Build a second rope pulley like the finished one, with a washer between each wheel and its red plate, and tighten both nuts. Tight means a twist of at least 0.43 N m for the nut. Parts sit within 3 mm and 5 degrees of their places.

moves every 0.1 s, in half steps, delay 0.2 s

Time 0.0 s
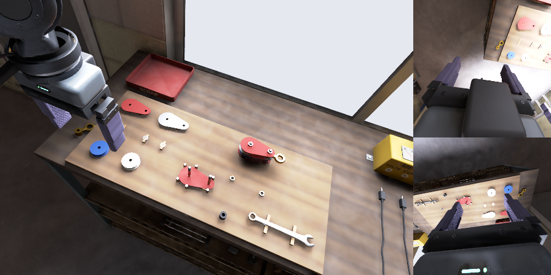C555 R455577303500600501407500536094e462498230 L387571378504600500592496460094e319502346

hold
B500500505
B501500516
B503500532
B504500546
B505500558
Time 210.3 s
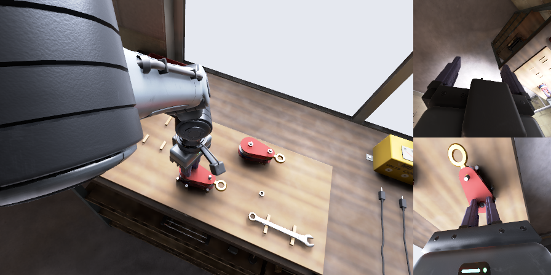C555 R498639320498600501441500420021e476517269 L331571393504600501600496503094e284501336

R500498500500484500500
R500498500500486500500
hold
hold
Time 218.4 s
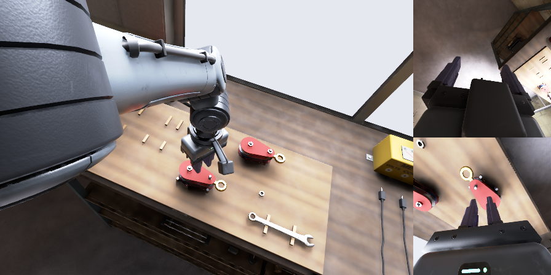C555 R508629318499600500421500439023e474515267 L331571393504600501600496503094e284502336

R566502486
R567502488
R567502488
R567502488
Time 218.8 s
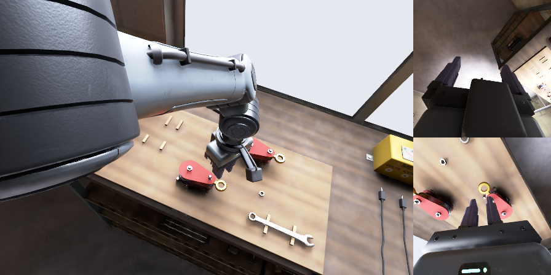C555 R522630315499600500421499439023e476518270 L331571393504600501600496503094e284501336

R567504488
R565502488
R563502487
R561504489
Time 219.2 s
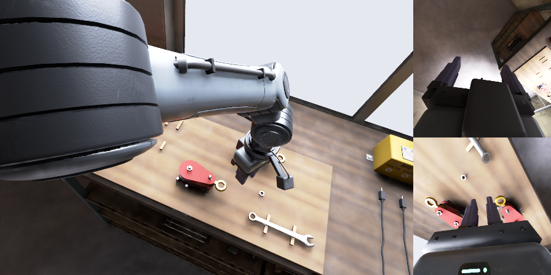C555 R536630312499600500421499439023e478524275 L331571393504600501600496503094e284501336

R552516491
R541528492
R524542496
R509548498
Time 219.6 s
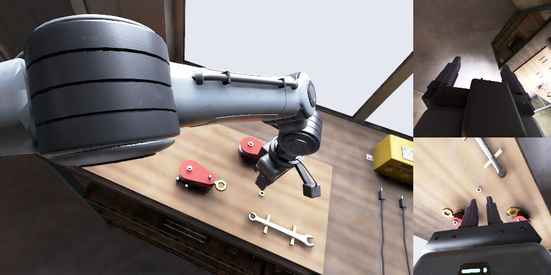C555 R548634309499600500421499439023e481533281 L331571393504600501600496503094e284501336

R502546500
R500538502500502500500
R500532500
R500526500
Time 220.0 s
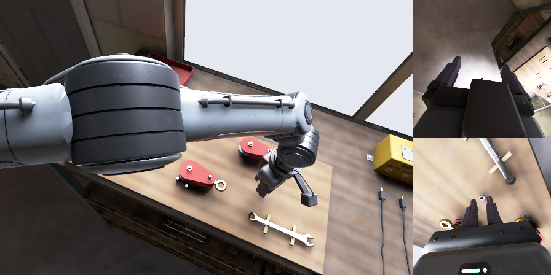C555 R549643309499600500421499439023e482541283 L331571393503600501600496503094e284501336

R500514500
hold
hold
hold
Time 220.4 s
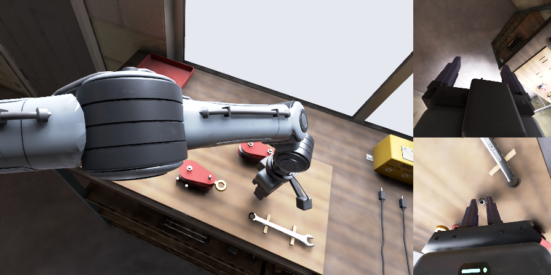C555 R549647309499600500420499440023e482543283 L331571393504600501600496503094e284501336

R500502500
R502504500
R502508500500498498500
R500510500
R500510502500498500500
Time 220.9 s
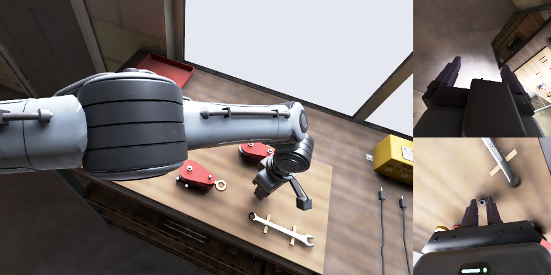C555 R549648309499600500421500439023e482544283 L331571393504600501600496503094e284502336

R501508502
R502506500
hold
hold
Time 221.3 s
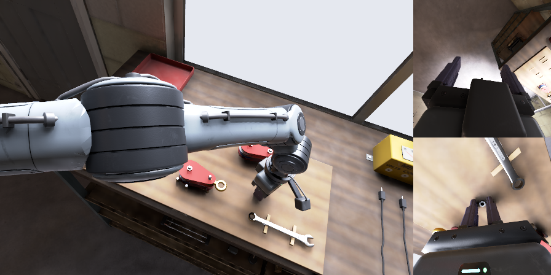C555 R549650309499600501421500438023e483546284 L331571393504600501600496503094e284501336

hold
R500500500500500500493
hold
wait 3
R500500500500500500494
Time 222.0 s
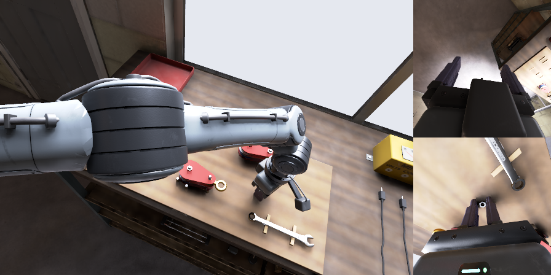C555 R549650309499600500421500438016e483546284 L331571393504600501600496503094e284501336

hold
R500500500500500500495
hold
hold
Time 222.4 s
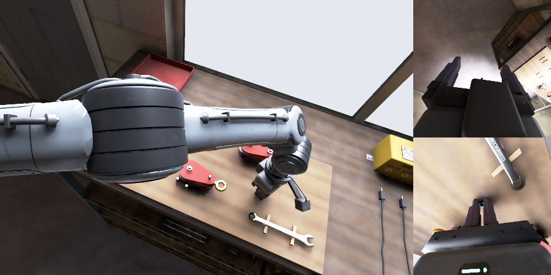C555 R549650309499600500421500438012e483546284 L331571393504600501600496503094e284501336

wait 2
R500492500
R498486500
R500480500
R500478500
R500474500
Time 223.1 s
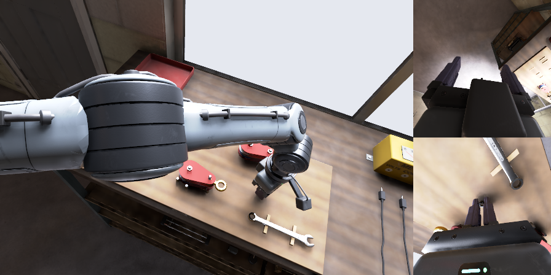C555 R549647309499600501421500438012e482543283 L331571393504600501600496503094e284501336

R500472500
R500468500
R500466500
R500464500
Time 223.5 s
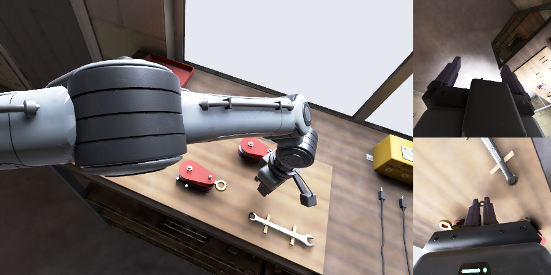C555 R549641309499600501421500438012e482539282 L331571393504600501600496503094e284501336

R500462500
R491462502
R481466501
R470478503
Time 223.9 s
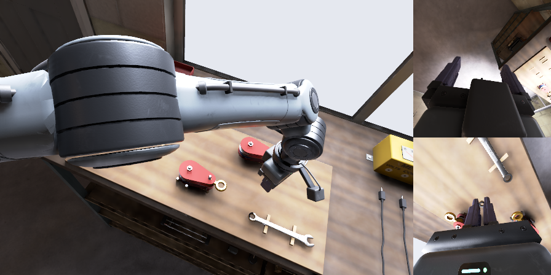C555 R548633309499600501421500438012e481533281 L331571393504600501600496503094e284501336

R462490505
R456496503
R455498505
R455500505
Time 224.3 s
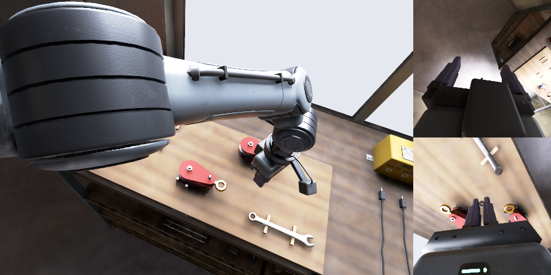C555 R541629310500600500421500438012e479525276 L331571393504600501600496503094e284502336

R455500505
R457498506
R457498506
R458500504
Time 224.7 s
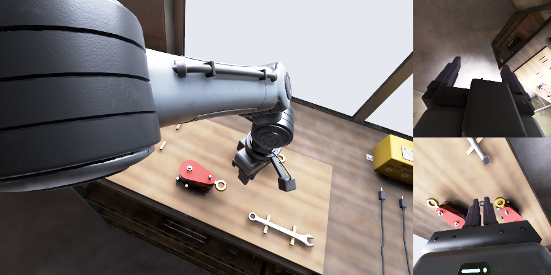C555 R531629312500600501421500438012e477521271 L331571393504600501600496503094e284502336

R458500504e490480489
R460500504
R462500505
R464500505
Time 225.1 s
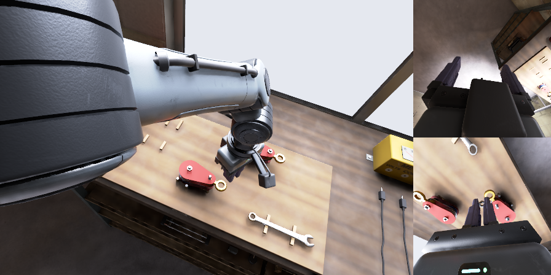C555 R522629313500600500421500438012e476517269 L331571393504600501600496503094e284502336

R466500504
R468504504
R472508503
R481514501
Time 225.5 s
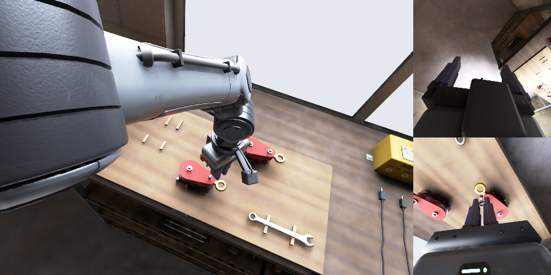C555 R514630314499600500421500438012e475515267 L331571393504600501600496503094e284502336

R490518499
R496518501
R500514502
R500508500
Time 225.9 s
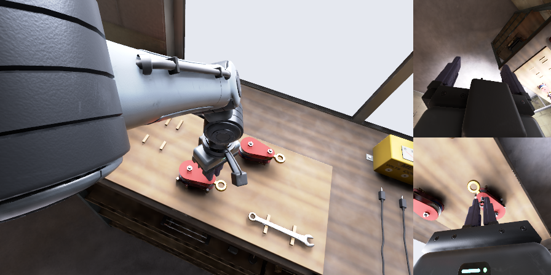C555 R511633314499600500421500438012e475517267 L331571393503600501600496503094e284502336

R500504500
hold
R500500500
hold
hold
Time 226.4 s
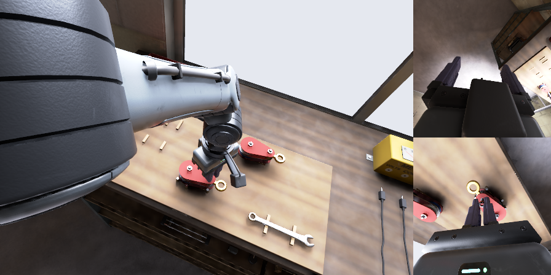C555 R511634314499600500421500438012e476517267 L331571393504600501600496503094e284502336

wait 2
R500502500
hold
R498502500
R498502500
R500504500
R500504498
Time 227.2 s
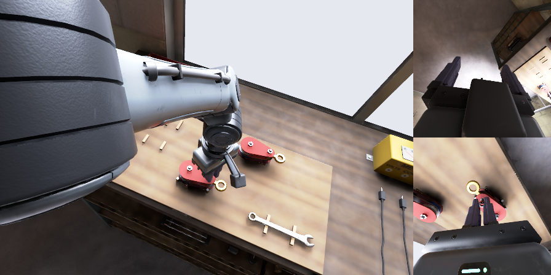C555 R511635314499600500421500438012e476517267 L331571393504600501600496503094e284502336

R500504498
hold
R500504500
hold
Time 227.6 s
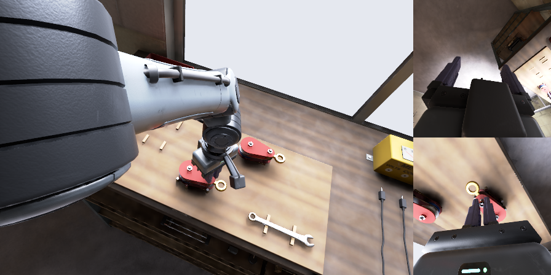C555 R511635314499600500421500438012e476518267 L331571393504600501600496503094e284502336

R500504500
hold
R502502500
R502502500
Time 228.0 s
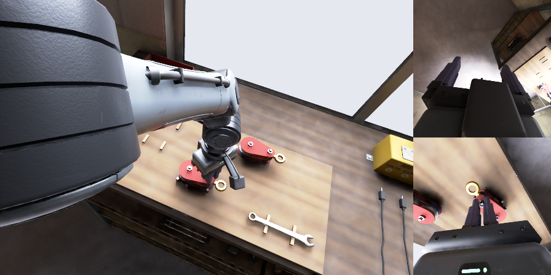C555 R511636314499600500421500438012e476518267 L331571393504600501600496503094e284502336

R500502500
R500502500
R500502500
R500502500
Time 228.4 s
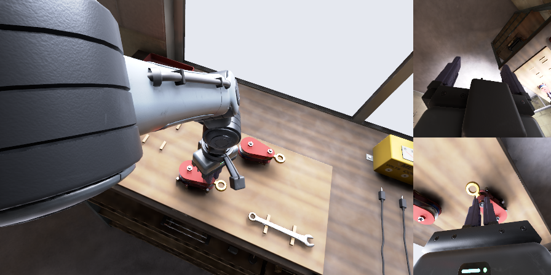C555 R511637314499600500421500438012e476519267 L331571393504600501600496503094e284502336

hold
R500502500
hold
R500502500
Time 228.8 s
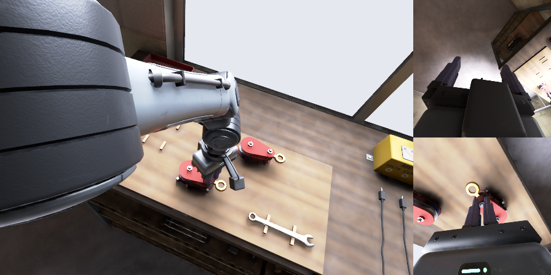C555 R511637314499600501421500438012e476519267 L331571393504600501600496503094e284502336

hold
R500500500
hold
hold
hold
hold
hold
R500500500500500500506
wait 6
R500500500500504500500
R500500500500514500500
R500500500500524500500
R500500500500530500500
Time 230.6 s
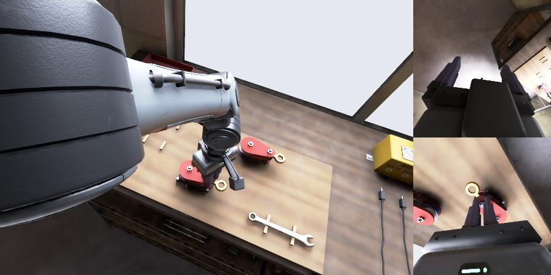C555 R511637314499600500420500440012e476519267 L331571393504600501600496503094e284502336

R500500500500532500500
R500500500500530500500
R500500500500530500500
R500500500502530500500
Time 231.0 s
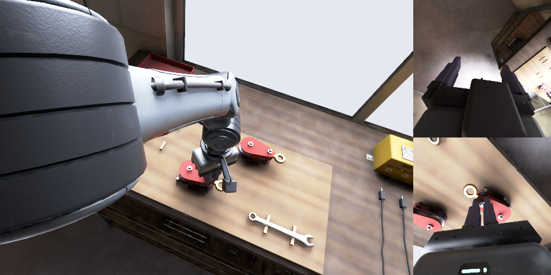C555 R511637314499600501408500460012e477521266 L331571393504600501600496503094e284502336

R500500500502530500500
R500500500500530500500
R500500500500530500500
R500500500500530500500
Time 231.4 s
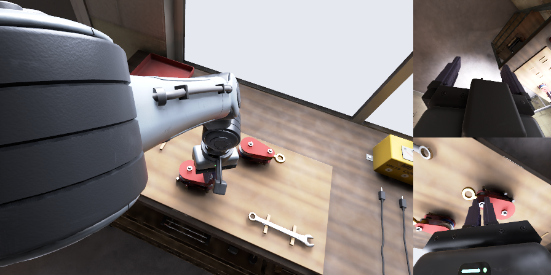C555 R511637314499600501402500482012e477522265 L331571393504600501600496503094e284502336

R500500500500530500500
R500500500500530500500
R500500500500530500500
R500500500500530500500
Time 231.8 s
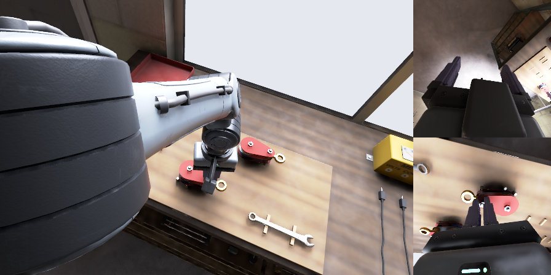C555 R510637314500600501400500505012e477523264 L331571393504600501600496503094e284502336

R500500500500530500500
R500500500500530500500
R500500500500528500500
hold
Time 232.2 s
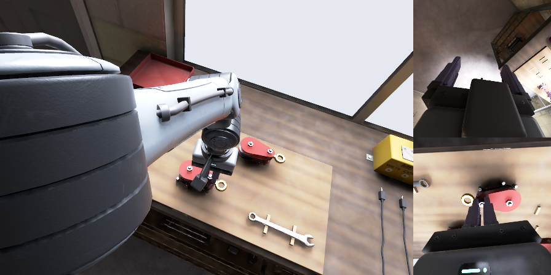C555 R510637314500600501404500528012e478524263 L331571393504600501600496503094e284502336

R500500500500504500500
hold
hold
R500500500500508500500
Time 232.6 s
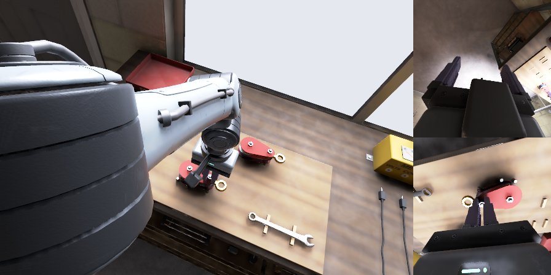C555 R510637314500600501407500537012e478525262 L331571393504600501600496503094e284502336

R500500500500538500500
R500500500500566500500
R500500500500576500500
R500500500500576500500
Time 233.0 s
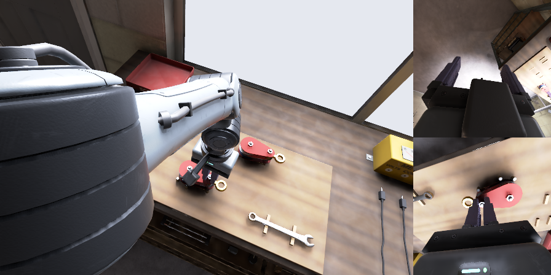C555 R510637314500600501413500549012e478525262 L331571393504600501600496503094e284502336

R500500500500576500500
R500500500500566500500
R500500500500536500500
R500500500500512500500
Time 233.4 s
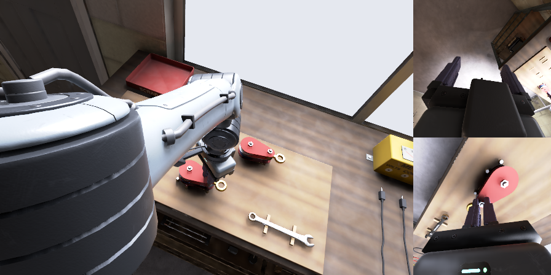C555 R509637315501600501454500589012e479528260 L331571393504600501600496503094e284502336

hold
hold
R500500500500500500514
R500500500500500500509
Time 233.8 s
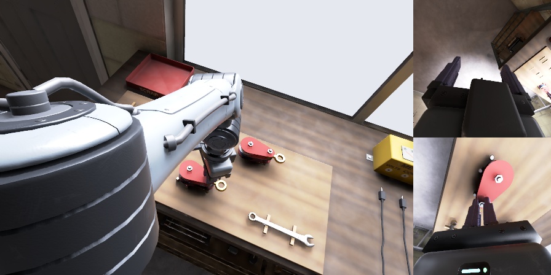C555 R509637315501600501469500595012e479529260 L331571393504600501600496503094e284502336

hold
hold
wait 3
R500500500500486500500
R500500500500440500500
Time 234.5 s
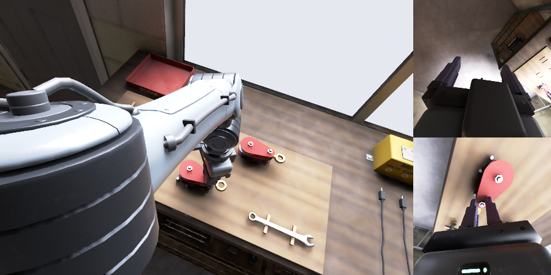C555 R509637315501600501469500595021e479529260 L331571393504600501600496503094e284502336

R500500500500400500500
R500500500500384500500
R500500500500382500500
R500500500500382500500
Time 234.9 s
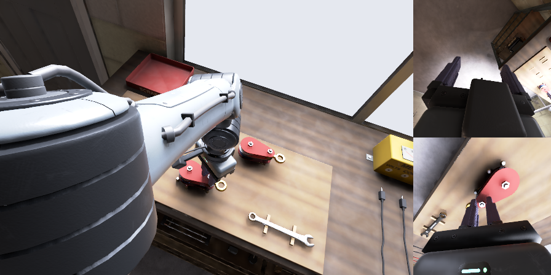C555 R510637314501600501426500567021e478526262 L331571393503600501600496503094e284502336

R500500502500382500500
R500500500500382500500
R500500500500382500500
R500500500500382500500
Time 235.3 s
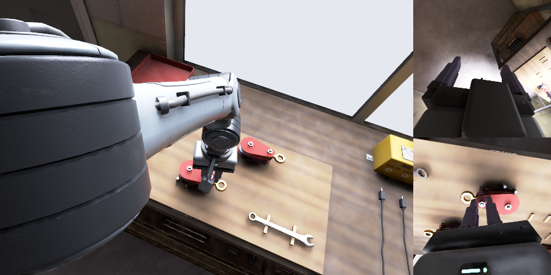C555 R511637314499600501401500483021e477521266 L331571393503600501600496503094e284502336

R500500500500382500500
R502498500500382498500
R502498499500382498500
R500500500500382500500
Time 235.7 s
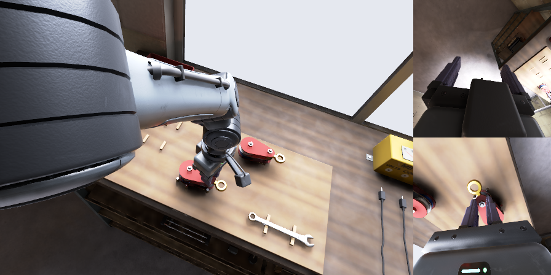C555 R512637315499600500451500413021e475516271 L331571393503600501600497503094e284502336

R498500500500398500500
R498500500500442500500
R500500500500482500500
hold
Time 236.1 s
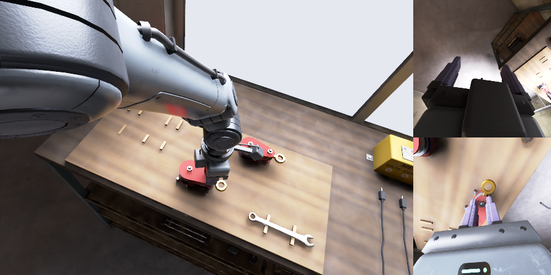C555 R512637315499600499523500403021e474513275 L331571393503600501600497503094e284502336

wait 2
R500500500500500500497
R500500500500500500497
hold
R500500500500500500497
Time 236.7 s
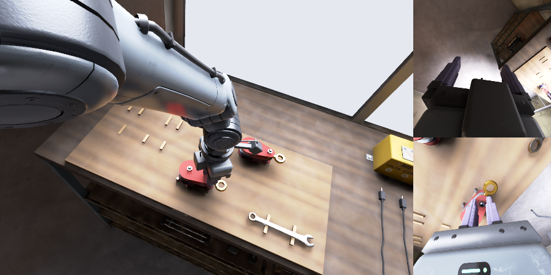C555 R512637315499600499531500405021e473512275 L331571393504600501600496503094e284502336

hold
R500500500500500500497
hold
R500500500500500500497
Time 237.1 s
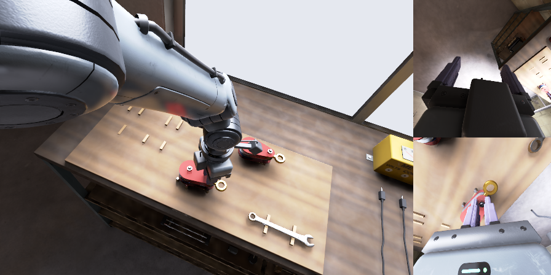C555 R512637315499600499531500405013e473512275 L331571393504600501600496503094e284502336

hold
R500500500500500500497
hold
R500500500500500500497
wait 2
R500500500500510500500
R500500500500540500500
R500500500500568500500
R500500500500578500500
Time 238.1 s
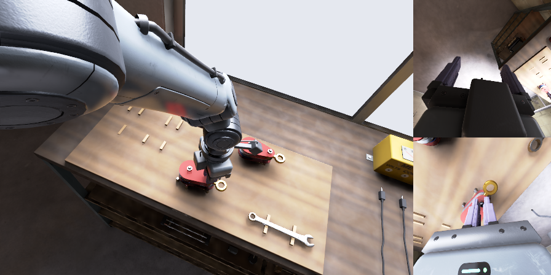C555 R512637315499600500524500403012e474513274 L331571393504600501600496503094e284502336

R500500500500578500500
R500500500500578500500
R500500500500578500500
R500500500500578500500
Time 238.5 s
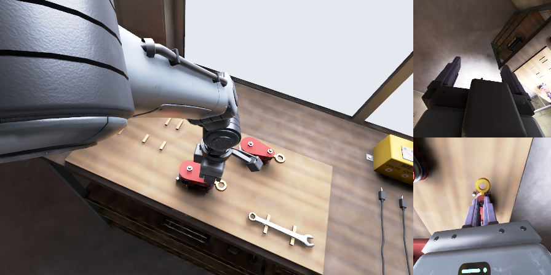C555 R512637315499600500467500406012e475516270 L331571393504600501600496503094e284502336

R500500500500578500500
R500500500500578500500
R500500500500578500500
R500500500500578500500
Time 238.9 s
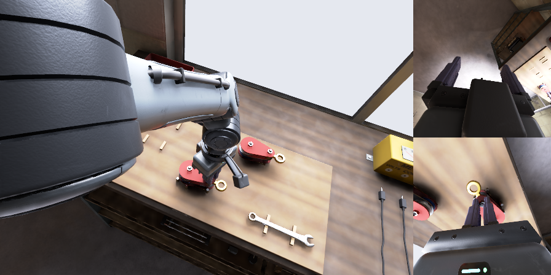C555 R511637314499600500419500441012e477520267 L331571393504600501600496503094e284502336

R500500500500578500500
R500500500500578500500
R500500500502578500500
R500500500502578500500
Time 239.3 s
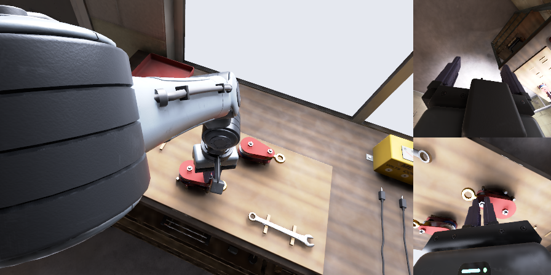C555 R511637314500600501400500496012e478523264 L331571393504600501600496503094e284502336

R500500500500578500500
R500500500500580500500
R500500500500578500500
R500500500500578500500
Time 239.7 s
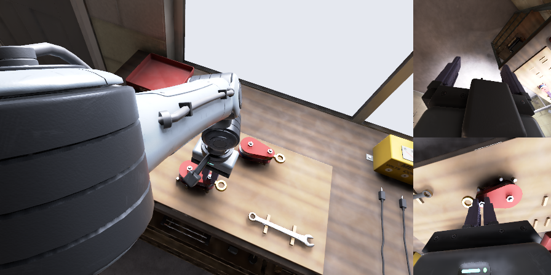C555 R510637314500600501415500553012e478526262 L331571393504600501600496503094e284502336

R500500500500578500500
R500500500500568500500
R500500500500540500500
hold
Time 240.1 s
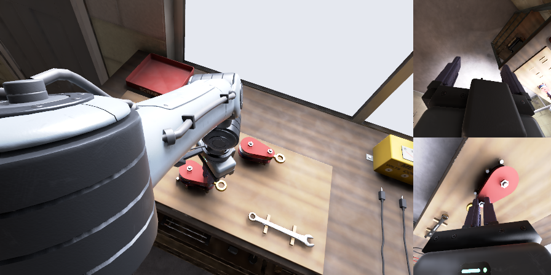C555 R509637315501600501459500591012e479529260 L331571393504600501600496503094e284502336

hold
R500500500500500500508
hold
hold
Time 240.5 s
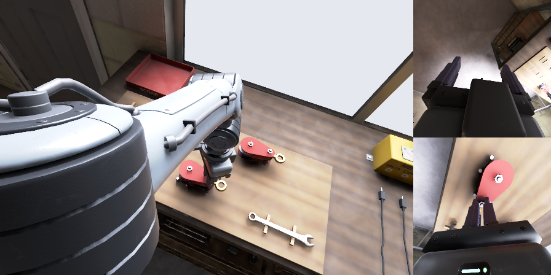C555 R509637315501600501470500595012e479529260 L331571393504600501600496503094e284502336

hold
hold
hold
R500500500500486500500
R500500500500440500500
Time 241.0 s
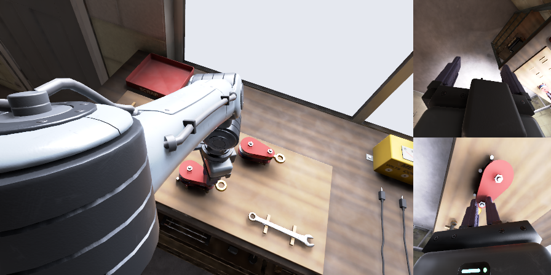C555 R509637315501600501470500595020e479529260 L331571393504600501600496503094e284502336

R500500500500400500500
R500500500500384500500
R500500500500382500500
R500500500500382500500
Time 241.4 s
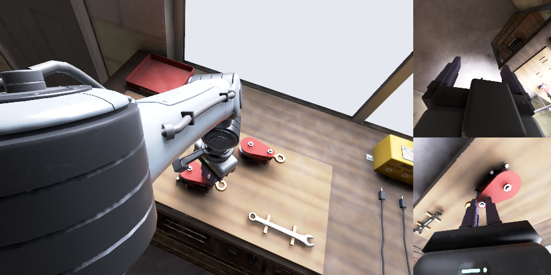C555 R510637314501600501426500567020e478527261 L331571393503600501600496503094e284502336

R500500500500382500500
R500500500500382500500
R500500500500382500500
R500498500500382500500
